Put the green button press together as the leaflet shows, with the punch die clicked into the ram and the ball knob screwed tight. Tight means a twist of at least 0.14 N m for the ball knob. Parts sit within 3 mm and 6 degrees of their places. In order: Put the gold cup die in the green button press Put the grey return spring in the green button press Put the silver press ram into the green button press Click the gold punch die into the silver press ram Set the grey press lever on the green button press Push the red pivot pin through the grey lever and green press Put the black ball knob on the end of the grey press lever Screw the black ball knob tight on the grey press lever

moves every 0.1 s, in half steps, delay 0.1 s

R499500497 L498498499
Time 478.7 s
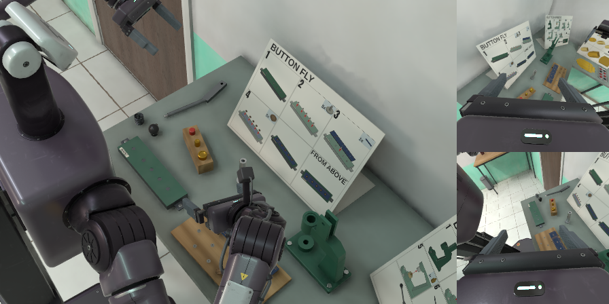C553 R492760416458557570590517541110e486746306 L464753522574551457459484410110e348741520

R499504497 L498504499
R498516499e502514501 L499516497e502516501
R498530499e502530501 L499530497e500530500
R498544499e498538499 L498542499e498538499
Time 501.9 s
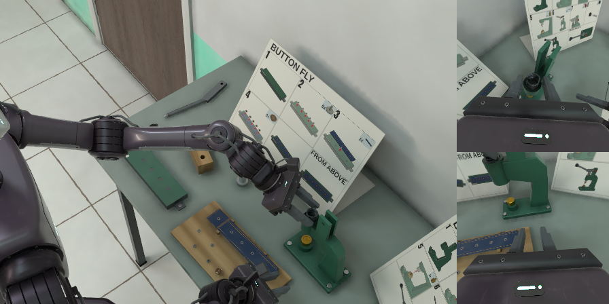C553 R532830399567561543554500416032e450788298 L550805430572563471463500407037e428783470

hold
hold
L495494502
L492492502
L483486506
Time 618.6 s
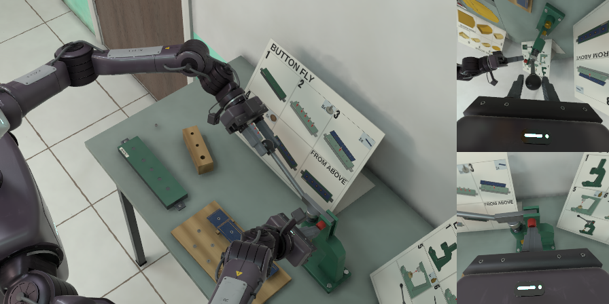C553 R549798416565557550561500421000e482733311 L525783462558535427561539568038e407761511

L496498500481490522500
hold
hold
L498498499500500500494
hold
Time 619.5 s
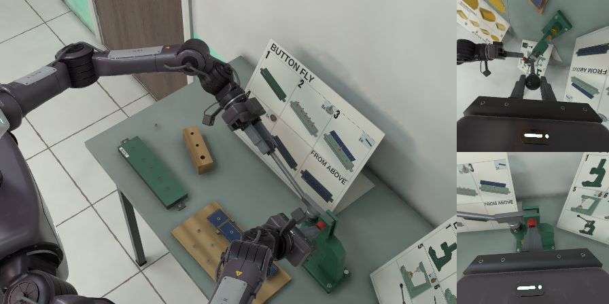C553 R549798416565557550561500421000e482733311 L525783462558535427554551567030e407762510

L497498498553532433500
L496498500559534427500
L497498501559534427500
L497500501559536427500e502468505
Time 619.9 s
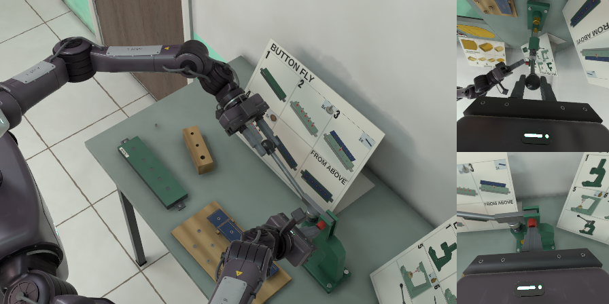C553 R549798416565557550561500421000e482733311 L525783462559535427579493560030e406758512

L497500501559536427500
L497498501559534427500
L498498499559534427500
L498498499560534426500
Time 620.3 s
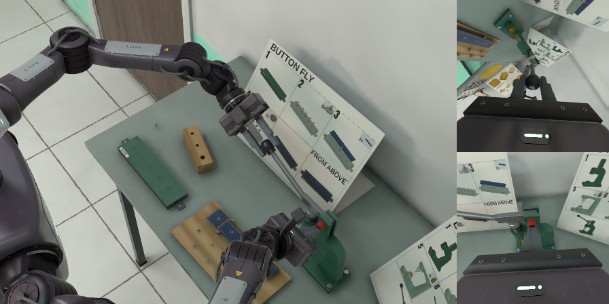C553 R549798416565557550561500421000e482733311 L525783462558535427569431522030e405752514

L498498499560534426500
L497498501559534427500
L497498501559536427500
L498498499559536427500e510468494
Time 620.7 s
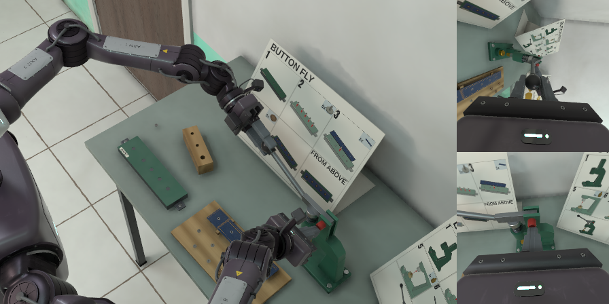C553 R549798416565557550561500421000e482733311 L525783462558535427520406471030e405747514

L498498499559534427500
L498498499559534427500
L497500501559536427500
L497500501559536427500
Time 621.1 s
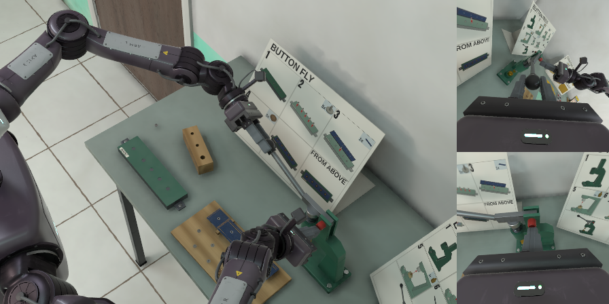C553 R549798416565557550561500421000e482733311 L525783461558535427460434437030e406740514

L500500500559534427500
L500498500560534426500
L500498500558534429514
L499498502546526441508
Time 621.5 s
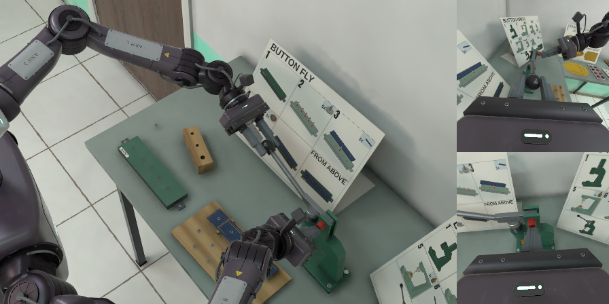C553 R549798416565557550561500421000e482733311 L525783461558535426422499438030e407735512

L497500501532518458500
L497500501517510477500
L498498499507502492500
L497498501
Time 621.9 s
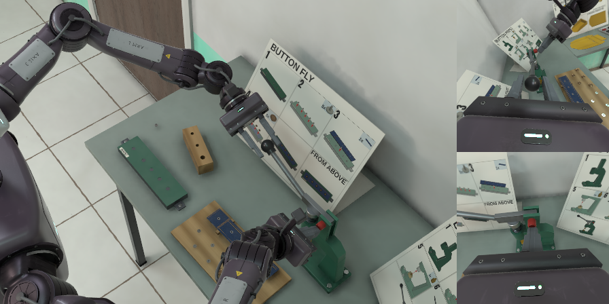C553 R549798416565557550561500421000e482733311 L525783461557535426419539456038e409732511

hold
hold
hold
L497500501487492516500
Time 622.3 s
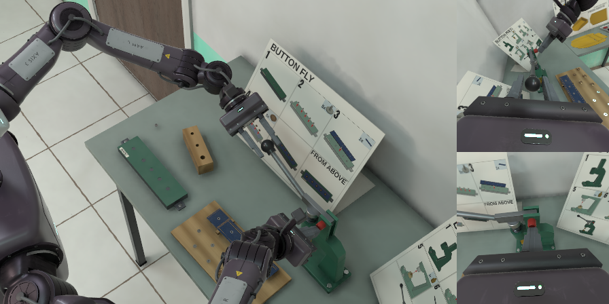C553 R549798416565557550561500421000e482733311 L525783461558535427420540456038e408732511

L497500501473484533500
L497498501458476552500
L498496499447468567500
L497498501442464571500e497524505
